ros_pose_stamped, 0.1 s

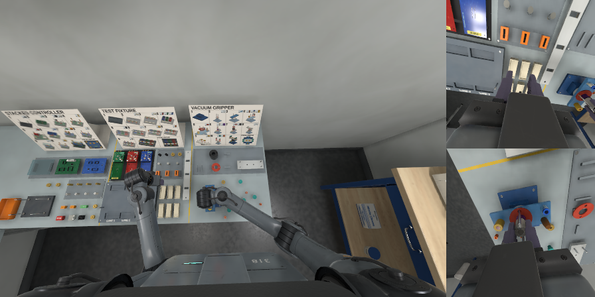R 211 75 110, 0 0 -100, 100 0 0, 22. L 299 348 157, 0 0 -100, 0 -100 0, 34. Base. Camera 212 -2 980, 31 -1 -95, -3 -100 0
right_pose: {position: {x: 0.2113, y: 0.0753, z: 0.1101}, orientation: {x: -0.707, y: -0.707, z: -0.001, w: 0.001}}
right_gripper: {position: 0.0217}
left_pose: {position: {x: 0.2992, y: 0.3484, z: 0.1575}, orientation: {x: 1.000, y: 0.002, z: 0.002, w: 0.002}}
left_gripper: {position: 0.0342}
base: {forward: 0.0000, left: 0.0000, turn_left: 0.000}

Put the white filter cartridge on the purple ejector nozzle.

right_pose: {position: {x: 0.2113, y: 0.0741, z: 0.1075}, orientation: {x: -0.707, y: -0.707, z: -0.001, w: 0.001}}
right_gripper: {position: 0.0108}
left_pose: {position: {x: 0.2992, y: 0.3484, z: 0.1575}, orientation: {x: 1.000, y: 0.002, z: 0.002, w: 0.001}}
base: {forward: 0.0001, left: -0.0001, turn_left: 0.000}
